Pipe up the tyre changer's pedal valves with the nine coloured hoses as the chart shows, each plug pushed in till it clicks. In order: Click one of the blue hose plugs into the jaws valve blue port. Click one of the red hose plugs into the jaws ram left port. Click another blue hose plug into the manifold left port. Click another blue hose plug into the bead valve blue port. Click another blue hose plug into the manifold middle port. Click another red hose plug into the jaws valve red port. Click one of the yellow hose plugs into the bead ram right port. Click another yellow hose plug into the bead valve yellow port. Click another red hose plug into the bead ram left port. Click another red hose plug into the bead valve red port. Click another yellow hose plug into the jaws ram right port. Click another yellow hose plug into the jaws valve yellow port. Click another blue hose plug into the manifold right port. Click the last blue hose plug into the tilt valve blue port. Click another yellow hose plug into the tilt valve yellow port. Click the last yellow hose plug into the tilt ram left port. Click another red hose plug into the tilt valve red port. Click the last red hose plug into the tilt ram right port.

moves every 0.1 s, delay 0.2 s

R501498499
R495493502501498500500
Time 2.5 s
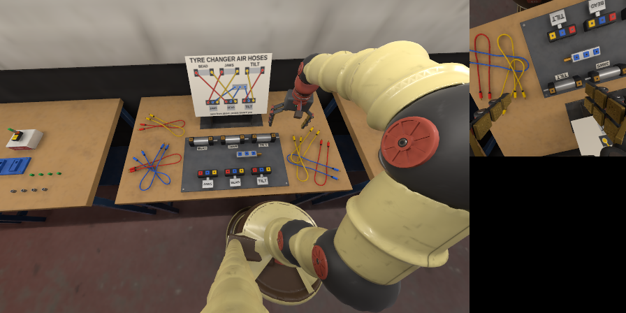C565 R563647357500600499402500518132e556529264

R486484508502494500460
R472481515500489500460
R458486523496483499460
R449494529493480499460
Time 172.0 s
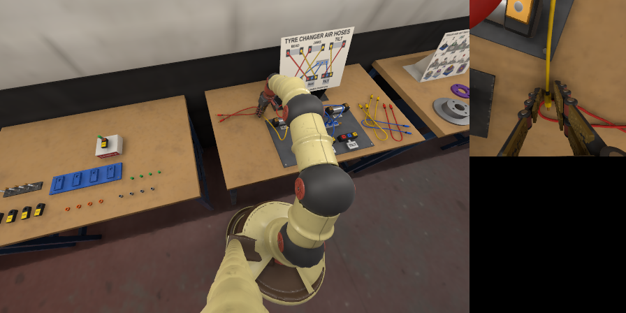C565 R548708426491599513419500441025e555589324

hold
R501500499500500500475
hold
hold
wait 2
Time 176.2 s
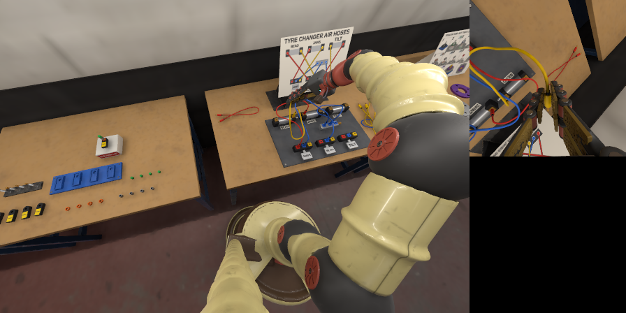C565 R572637385459585534418450527012e565543266

R563509482493534526500
R566513484494534526500
R566514484495533527500
R566513483497532526500
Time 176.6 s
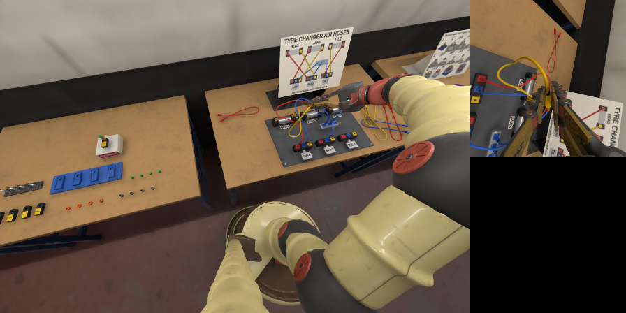C565 R595632373453571551466431564012e570542261

R566514484498530526500
R566517485499530527500
R564522487499529528500
R560530490500527529500
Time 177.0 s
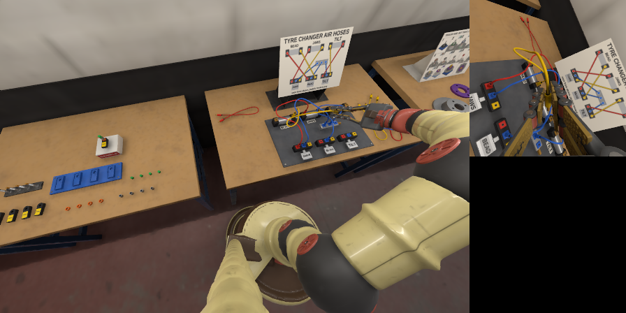C565 R621638367455557569523433570012e582546262

R556538494501525530500
R553544497502524531500
R550547498502522530500
R546548499502520527500
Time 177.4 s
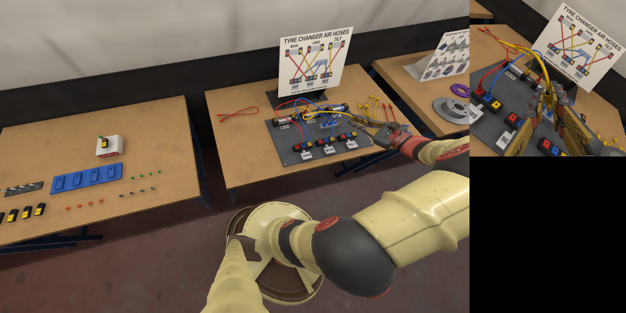C565 R646650363463541584570453554012e600556265

R542548501503517523500
R531545504502513518500
R519541507501508513500
R508533510500504507500
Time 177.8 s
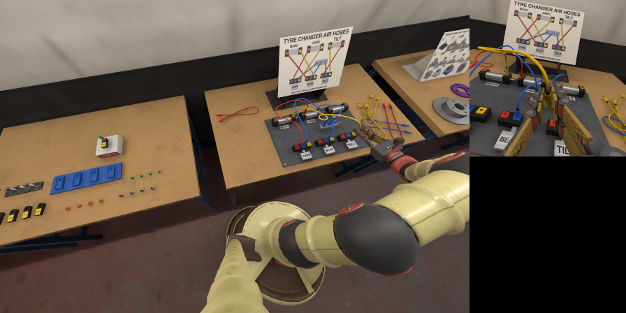C565 R665669363474526593594484531012e619573269

R502526510500501504500
R500514507
R499505502
hold
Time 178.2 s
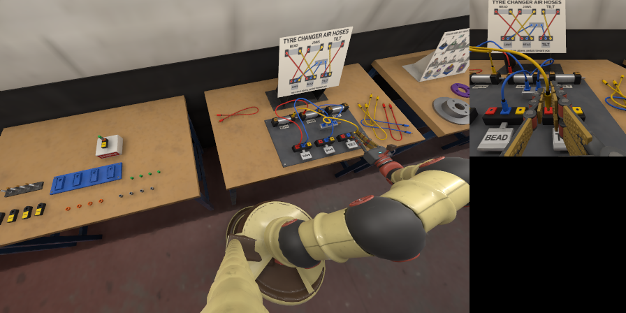C565 R670684366477522595597497525012e627586273

hold
hold
hold
R497499500
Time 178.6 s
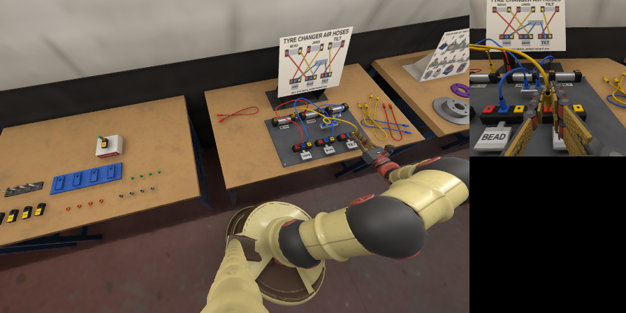C565 R671685367477522595597497524012e628588273

hold
R497498499
hold
hold
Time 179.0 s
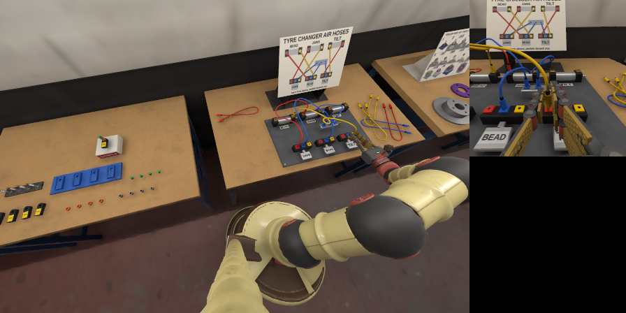C565 R670686367477522595597497524012e628588274

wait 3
R480498497
R462500495
R453503495
R460505496
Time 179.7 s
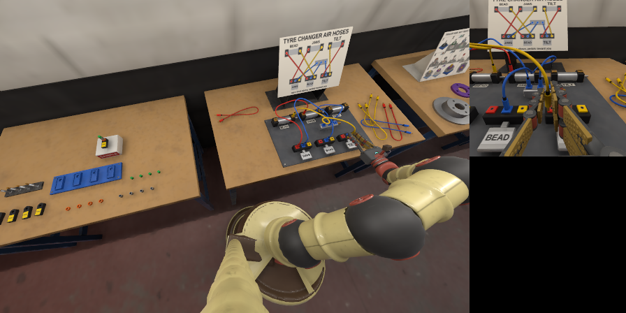C565 R668686367477522595597497525012e626587273

R475507502
R486508508
R494506511
R495503510
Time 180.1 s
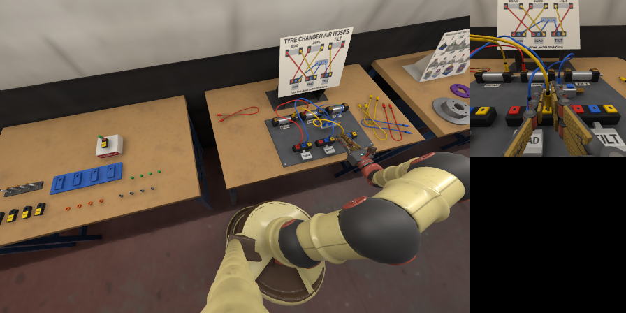C565 R653688367477522595597497524012e621583275

R496500506
R497499502
hold
hold
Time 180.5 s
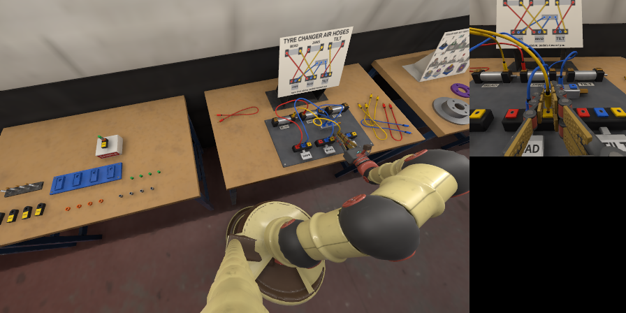C565 R651690370477522595597497525012e621585277

hold
R499498500
hold
hold
hold
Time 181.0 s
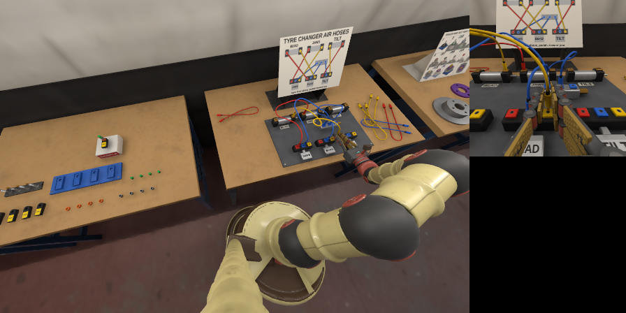C565 R651691371477522595597497524012e621585277

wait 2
R499499499
R499501499
R499502499
R499502499
R499502499
hold
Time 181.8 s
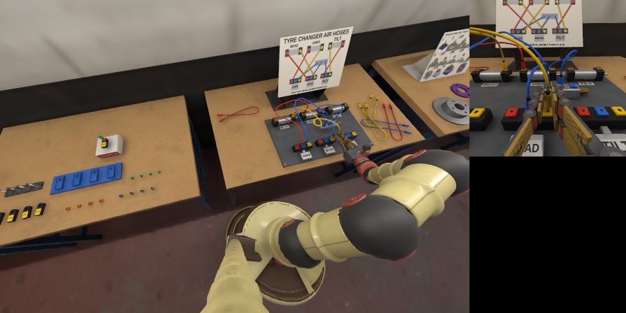C565 R651691371477522595597497525012e621586278

R499502500
hold
hold
hold
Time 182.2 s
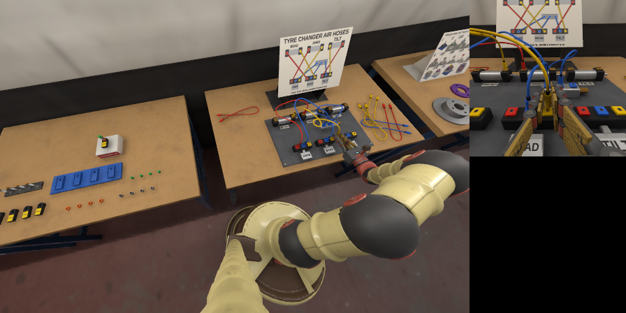C565 R652692371477521595597497525012e622587278

hold
R499499500
R499496500
R498496501
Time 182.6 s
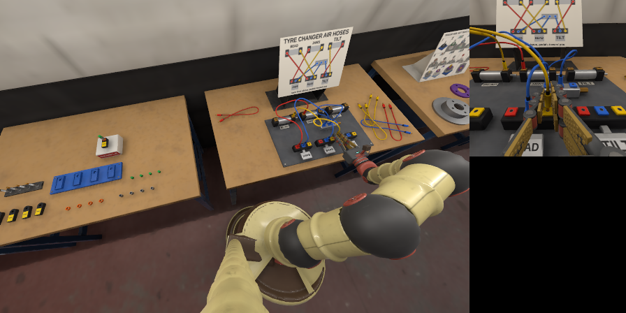C565 R652692371477521595597497525012e622587278

R498496502
R498498501
R498499499
R499501499
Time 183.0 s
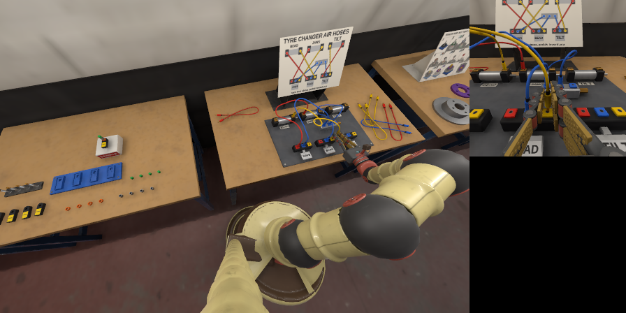C565 R651691371477522595597497524012e621586278

R499502499
R499502499
hold
hold
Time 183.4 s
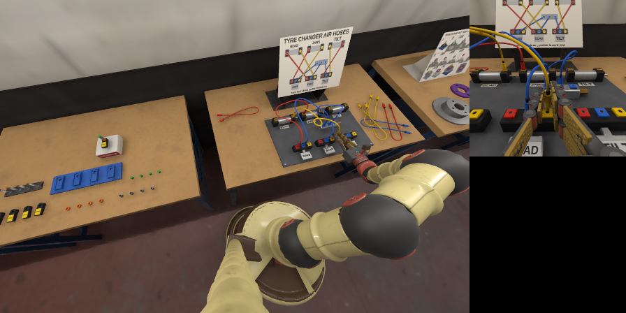C565 R652691372477521595597497525012e621587278

R499499499
R499496500
R499496498
R498496496
R498498496
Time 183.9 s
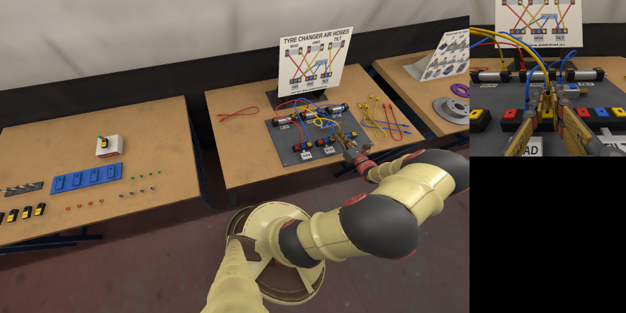C565 R651691371477522595597497524012e621586278

R499499498
R499501499
R499502499
hold
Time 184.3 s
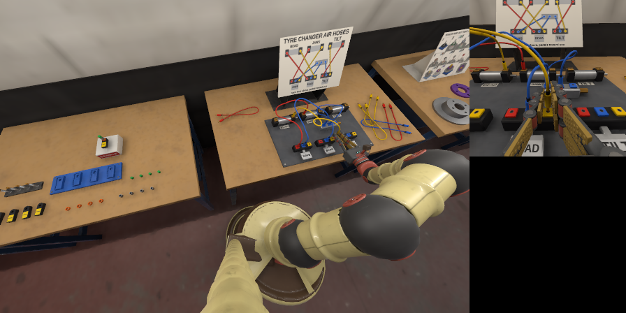C565 R651691371477522595597497524012e621586278

hold
hold
R499501500
R499501500
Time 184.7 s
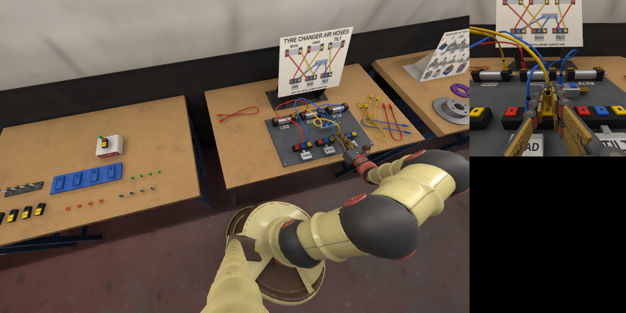C565 R651692371477522595597497524012e621586278

hold
hold
R499503500
R499507500
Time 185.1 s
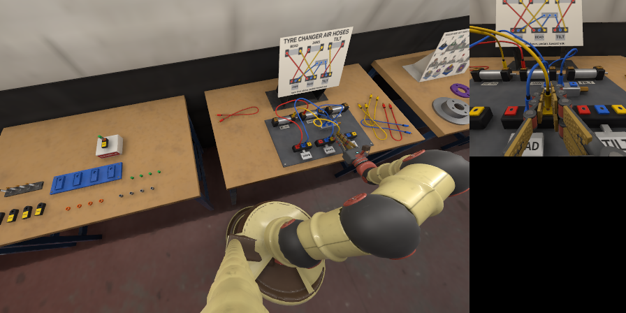C565 R651692371477522595597497525012e622587278

R499510500
R499510500
R499509500
hold
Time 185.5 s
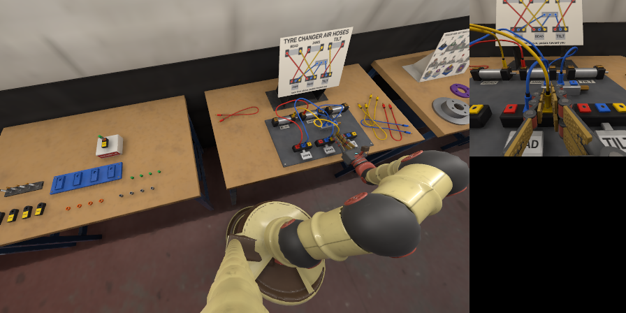C565 R652694371476521595597497525012e623589279

hold
R499502500
R499499500
R499498500
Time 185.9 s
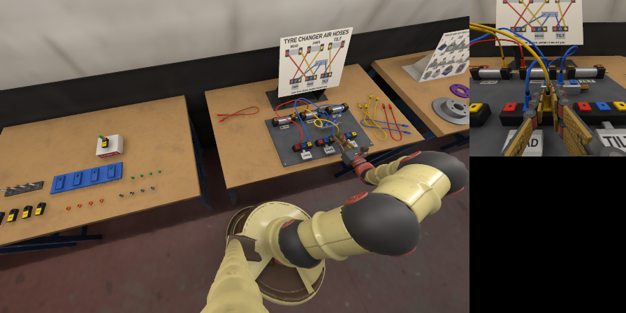C565 R652695371476521595597497525012e624590280

R499497500
hold
hold
hold
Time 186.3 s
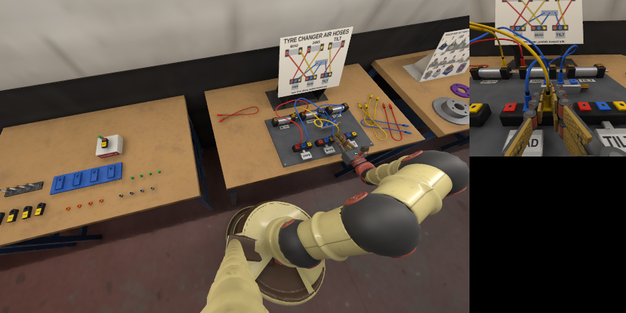C565 R651695371477522595597497525012e623589278

R499498500500500500514
R499498500501500500509
hold
hold
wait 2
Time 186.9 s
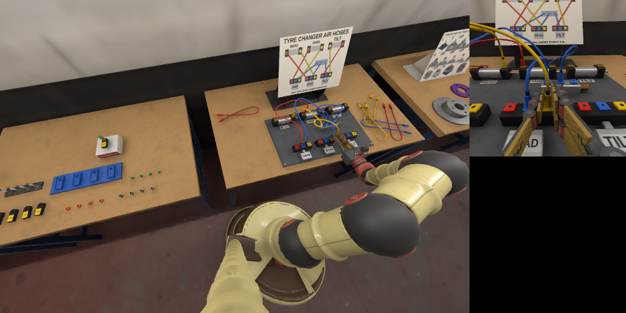C565 R651695371477521595597497524015e623589278

R499498498
R501497492
R502494485
R504487475499501498500
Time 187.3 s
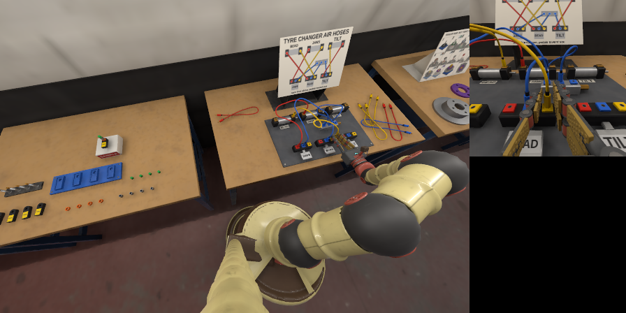C565 R651695371477521595597497525021e622589278

R504478468500502495504
R501463464501499488500
R495451466501495482500
R489440473502491475500
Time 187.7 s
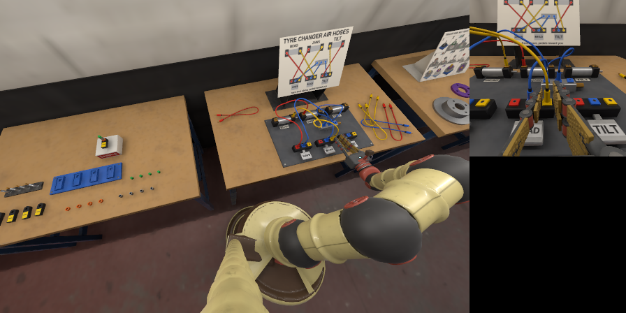C565 R653692364478522595597496523021e621584272

R483436479503487471500
R477435485503483467500
R471438488503480465500
R456451493504477465500
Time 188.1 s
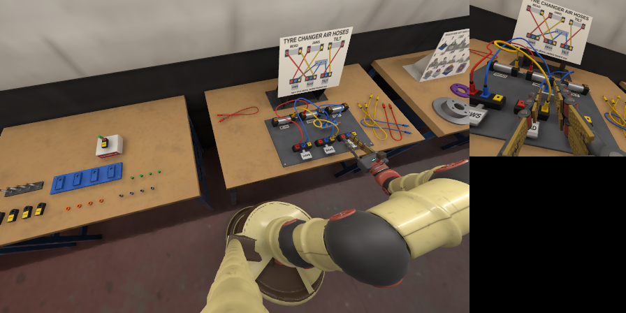C565 R650669351478526594588464531025e609566262

R442465497503473468500
R432479502503470471500
R430486504503469473500
R428491505504468475500
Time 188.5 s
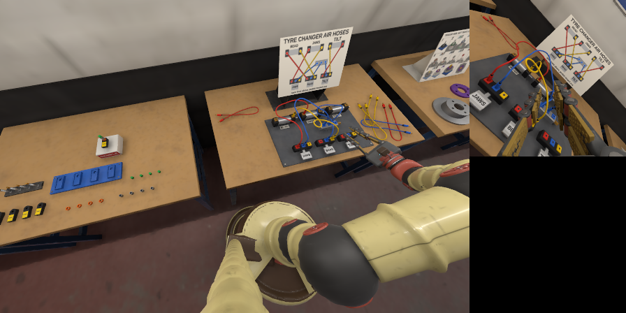C565 R634650348466536587550429549025e591551256

R428490505505467477500
R430491504507466478500
R433492505508465478500
R437494508509464479500
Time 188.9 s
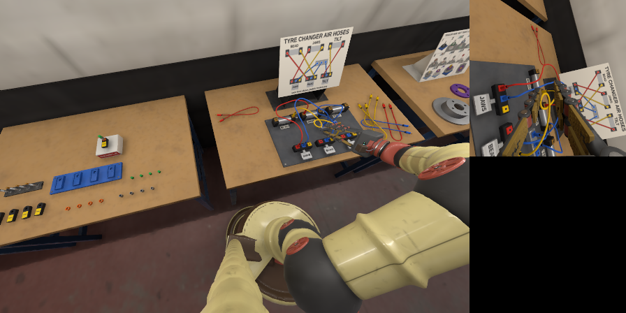C565 R611646350450547573505418556025e577546255

R440495513509464480500
R444499518510463482500
R447501522511463483500
R449503526512462484500
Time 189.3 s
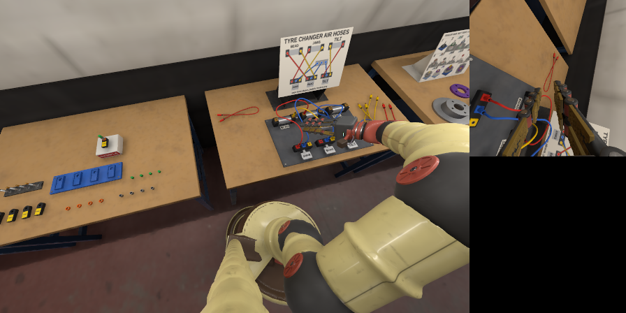C565 R582644354435559548451419534025e569544256

R449503528513462485500
R448504529514462486500
R447504530515463487500
R446504531516462487500
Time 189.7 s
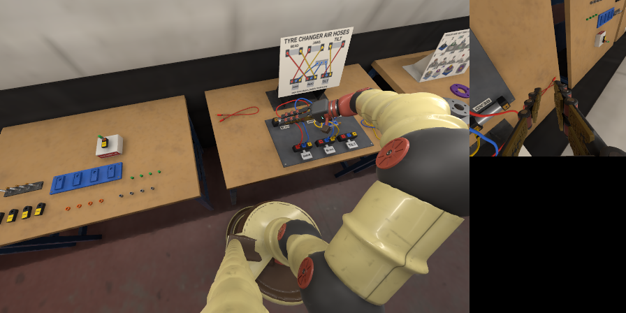C565 R562645363432570522427432490025e568546266

R444504532516462487500
R444505533516462488500
R444505533517462489500
R445507533517462490500
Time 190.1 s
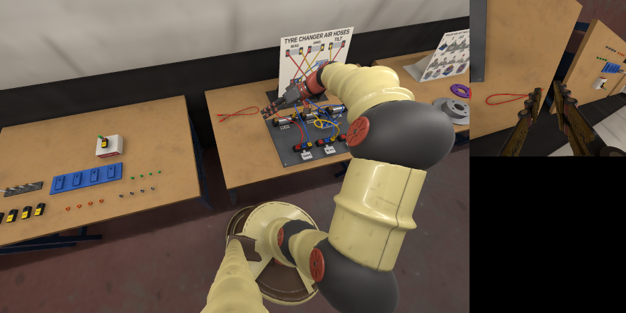C565 R544647374438578505433450446025e563549280

R445508534518462490500
R448516535517462490500
R450524536516462490500
R454533536514464491500
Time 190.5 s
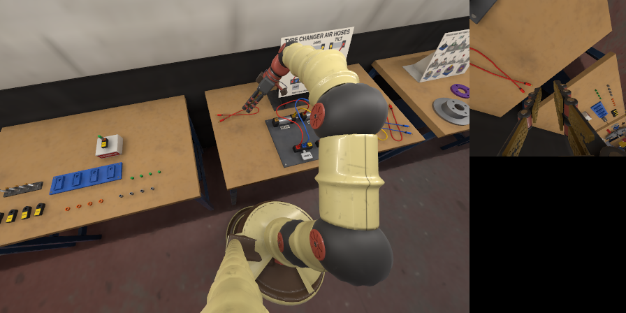C565 R522650388452588493466474409025e553555295

R456538536513466492500
R460542533511469492500
R464543530510472492500
R473543522507479494500
